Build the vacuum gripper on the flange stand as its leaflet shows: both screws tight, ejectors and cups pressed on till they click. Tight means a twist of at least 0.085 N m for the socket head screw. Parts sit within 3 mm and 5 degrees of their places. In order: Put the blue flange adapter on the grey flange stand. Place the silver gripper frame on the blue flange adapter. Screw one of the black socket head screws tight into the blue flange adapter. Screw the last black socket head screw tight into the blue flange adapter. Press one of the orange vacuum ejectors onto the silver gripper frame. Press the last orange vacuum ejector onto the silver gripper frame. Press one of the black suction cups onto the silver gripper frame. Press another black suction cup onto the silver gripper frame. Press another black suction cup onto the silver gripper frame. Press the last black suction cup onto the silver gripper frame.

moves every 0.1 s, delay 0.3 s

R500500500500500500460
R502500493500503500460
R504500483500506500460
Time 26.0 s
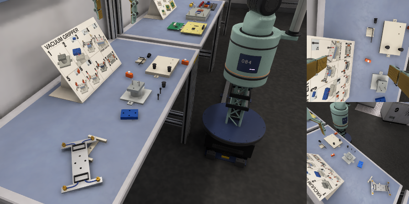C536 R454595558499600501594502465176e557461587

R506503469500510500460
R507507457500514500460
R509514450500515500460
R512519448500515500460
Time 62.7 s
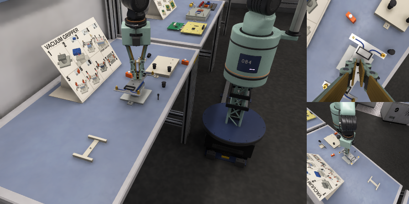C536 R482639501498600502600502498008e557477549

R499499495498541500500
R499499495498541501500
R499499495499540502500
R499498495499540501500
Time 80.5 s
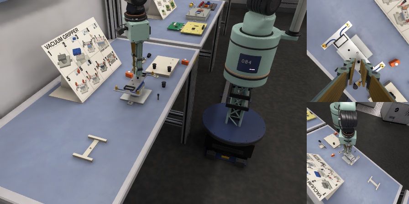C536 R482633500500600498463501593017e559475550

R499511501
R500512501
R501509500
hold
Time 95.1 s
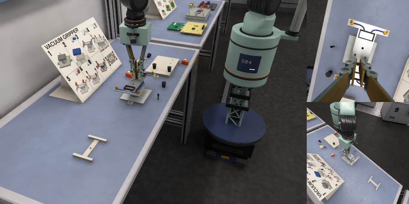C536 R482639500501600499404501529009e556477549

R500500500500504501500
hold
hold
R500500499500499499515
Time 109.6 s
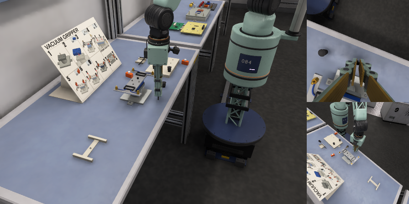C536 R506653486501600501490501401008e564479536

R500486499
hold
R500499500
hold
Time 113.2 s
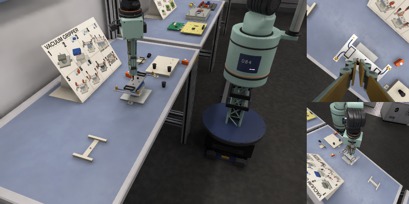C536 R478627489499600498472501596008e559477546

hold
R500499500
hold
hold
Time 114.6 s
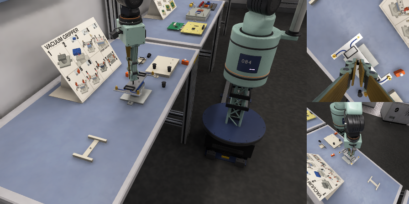C536 R478634489499600498459502591008e556481544

hold
hold
R500501501500518500500
R500501501500535499500
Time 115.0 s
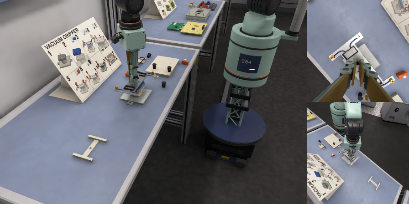C536 R478638488499600498459501591008e555482543

R500501501500540499500
R500501501500540499500
R500501501500540500500
R500501502500540500500
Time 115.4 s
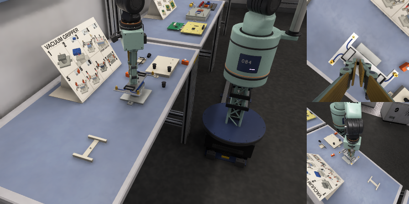C536 R478638488499600498484502599008e555482543

R500502501500541499500
R500502501500541499500
R501502502500540499500
R501502502501540500500
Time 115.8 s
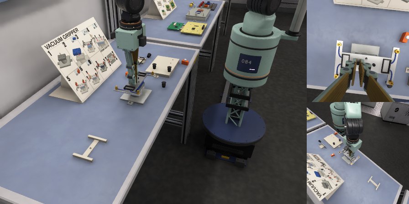C536 R477638488498600498543503590008e555482543

R501502502501540499500
R501502502500541499500
R501502502500541499500
R501502502501540499500
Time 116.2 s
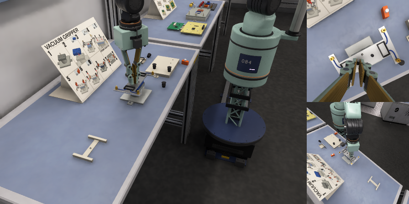C536 R477638488497600499588503548008e555482543

R501502502501540499500
R501502502500541499500
R501502502500541499500
R501502502501540499500
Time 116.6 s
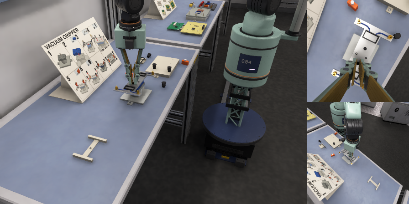C536 R477638489498600500599502489008e555483543

R501502502501540499500
R502502502501540499500
R502502502500540499500
R502502502500541499500
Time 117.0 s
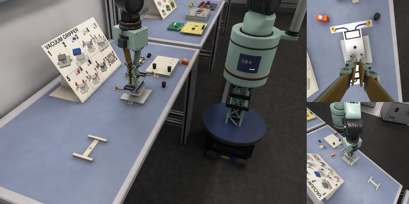C536 R477638489499600501574501433008e555483543

R501502502501541499500
R502502501501540499500
R502502501500540499500
R502502501500541499500
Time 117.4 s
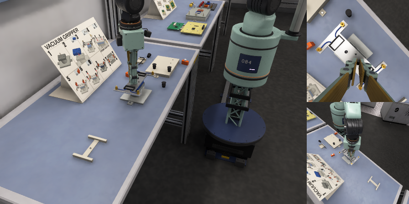C536 R477638489500600501522501402008e555482544

R501502501500541499500
R502501501500540499500
R502501501500540499500
R502501501500540499500
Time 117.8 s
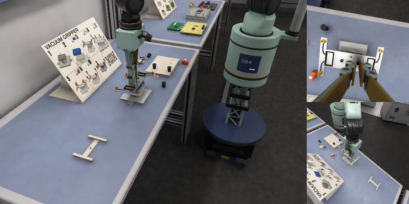C536 R477638489501600500461501408008e555483543

R502501501500541499500
R502501502500541499500
R502501502500540499500
R501501502500540499500
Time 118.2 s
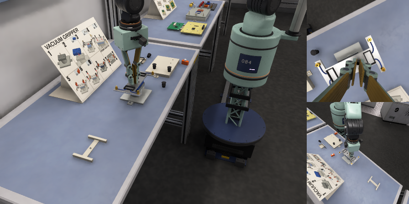C536 R478638489501600500415501447008e555483543

R501501501500541499500
R502501501500540499500
R502501501500540499500
R502501501500534499500
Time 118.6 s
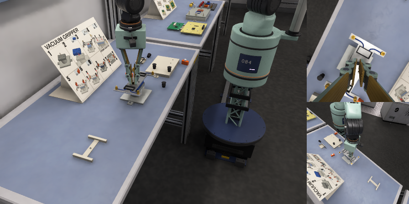C536 R478638489501600498400501507008e555482543

R502501501501518499500
hold
R502501501500501499500
hold
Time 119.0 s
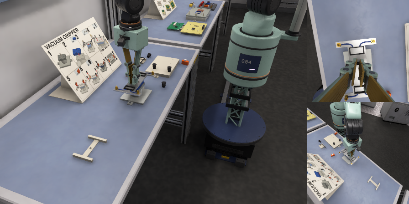C536 R478638489500600498420502560008e555482543

hold
R502501501501500499514
R502501501501500499508
hold
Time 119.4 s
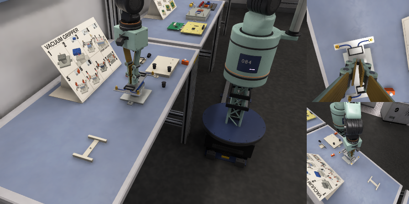C536 R478638489500600497423502564008e555482543

hold
hold
hold
R499499500500494500500
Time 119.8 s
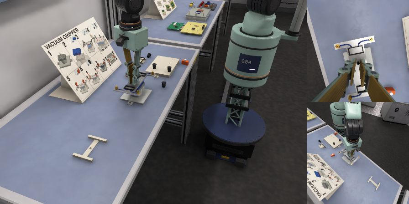C536 R478638489501600498423502564016e555483543

R499497500500478500500
R500496500500465500500
R500496500500460500500
R500498500500460500500
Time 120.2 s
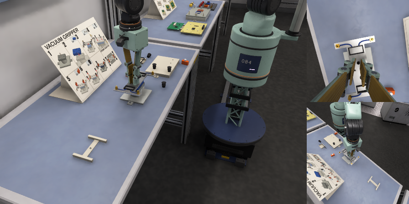C536 R478638489501600498421502561016e555483543

R500500500500460500500
R500500500500460500500
R500500500500460500500
R500500500500460500500
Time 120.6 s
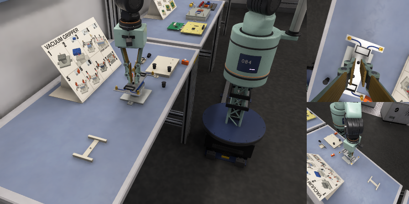C536 R478637489502600499400502508016e555482543

R499500500500461500500
R499500500500461500500
R500500500500460500500
R500500500500460500500
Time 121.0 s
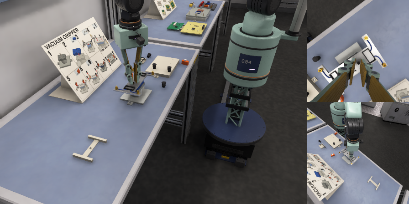C536 R478637489502600500415502448016e555482543

R500500500500461500500
R500500500500461500500
R500500500500460500500
R500500500500460500500
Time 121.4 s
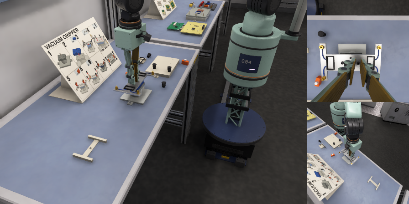C536 R478637489501600501460502408016e555482543

R500501501500461500500
R500501501500461500500
R499500501500460500500
R499500500500460500500
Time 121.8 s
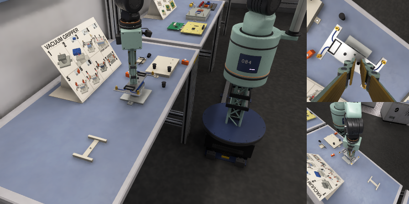C536 R477637489500600502521502402016e555482543

R500500500500460500500
R501500500500460500500
R501500500500461500500
R500500500500461500500
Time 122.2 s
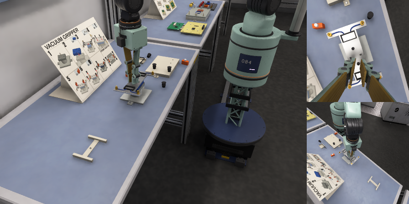C536 R477637490499600501574501432016e555482544

R500500500500460500500
R500500500500460500500
R500500500500460500500
R500501500500461500500
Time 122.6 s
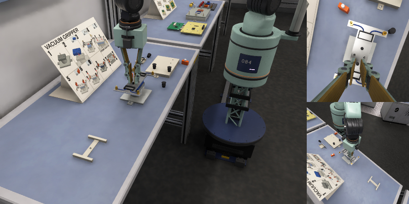C536 R477637489499600501599501487016e555482544

R500500500500461500500
R500500500500460500500
R500500500500460500500
R500500500500460500500
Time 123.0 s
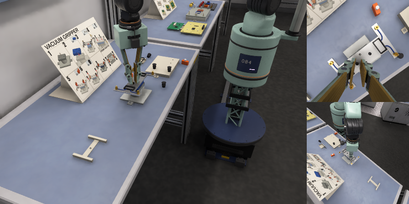C536 R477637489499600500588501547016e555482543

R500500499500460500500
R500500499499460500500
R500500500499461500500
R499500501500461500500
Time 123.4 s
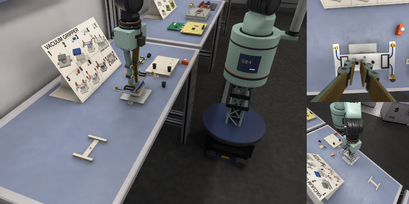C536 R478637489499600499544501590016e555483543

R500500499500460500500
R500503499500471500500
R500506500500488500500
R500506501500498500500
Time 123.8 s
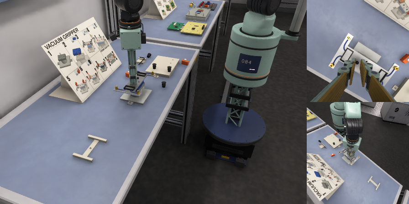C536 R478637489500600498484502599016e555483543

R500503501500500500484
hold
hold
hold
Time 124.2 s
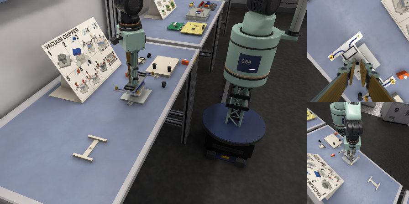C536 R478639489500600498459502591016e554484543

hold
R499500501500511500500
R499500501500528500500
R499500501500538500500
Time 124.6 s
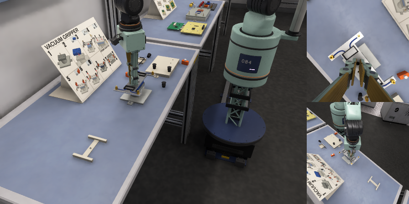C536 R478639489500600498459502591009e554484543

R499500501500540500500
R499499501501540500500
R500499502501541500500
R500499502500541500500
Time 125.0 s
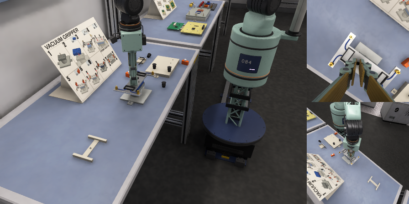C536 R478639488500600498493502600008e554483543

R499500502500540500500
R499500502500541499500
R499500502500541499500
R500500503500541500500
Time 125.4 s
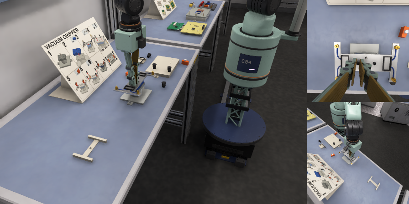C536 R478639488498600498552502586008e554483543

R500500502501541500500
R500499502500541499500
R500499502500541499500
R500499502500541500500
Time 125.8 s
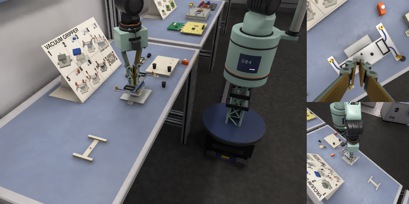C536 R477639488498600500592502540008e554483543

R501499502501541500500
R501499502500541499500
R501499502500541499500
R501499503500541500500
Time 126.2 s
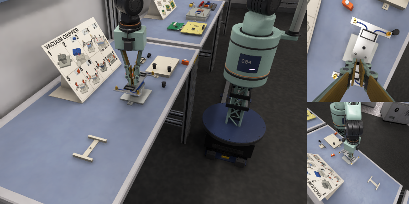C536 R477639488498600501598502479008e554483543

R501499502500541500500
R501499502500541499500
R502499502500541499500
R502499502500541499500
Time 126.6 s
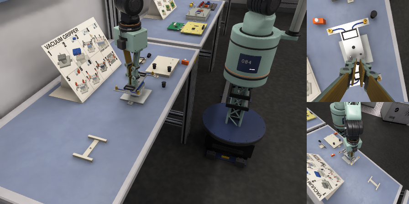C536 R477639489499600501568502427009e554483543

R502499502500540499500
R502500502500541499500
R502500501500541499500
R502500501500541499500
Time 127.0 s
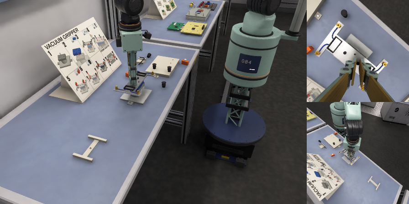C536 R477639489500600501513501401009e554483543

R502500501500540499500
R502500501500540500500
R501500500500541500500
R501499500500541499500
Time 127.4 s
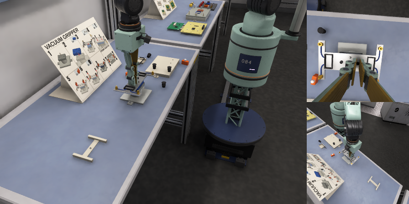C536 R477639489501600501453501412008e554484543

R501499500500541499500
R501499500500540500500
R501499500500540500500
R501499500500540500500
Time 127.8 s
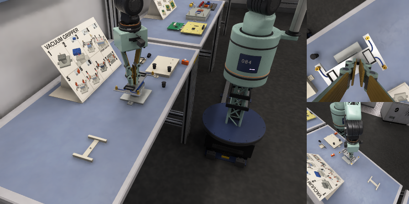C536 R477639489502600500410502456009e554484543

R501499500500540500500
R500499500500540500500
R500499500500538500500
R500499500500524500500
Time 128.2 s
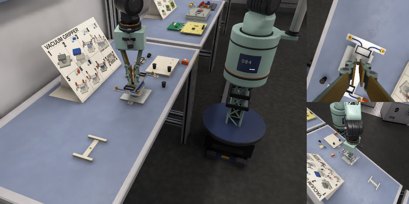C536 R478639489501600499401502517009e554484543

hold
hold
hold
hold
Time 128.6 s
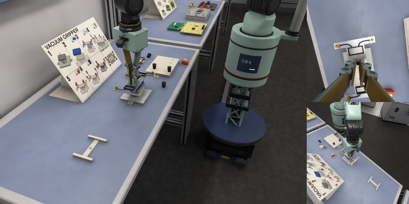C536 R478639489501600499423502563009e554484543

hold
R499499501
hold
hold
R499498500500500500515
R499498500500500500507
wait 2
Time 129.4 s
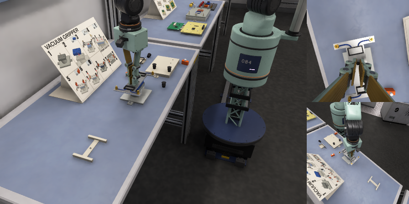C536 R478639489501600498423502564009e554484543

R501500501500493500500
R501498501500476500500
R500495500500464500500
R500496500500460500500
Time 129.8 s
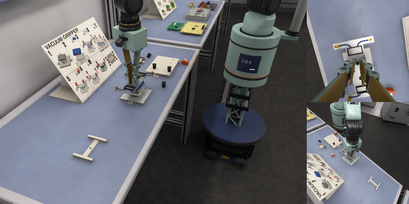C536 R478639489501600498422502563016e554483543

R500498500500460500500
R499499500500460500500
R499499500500460500500
R500500500500460500500
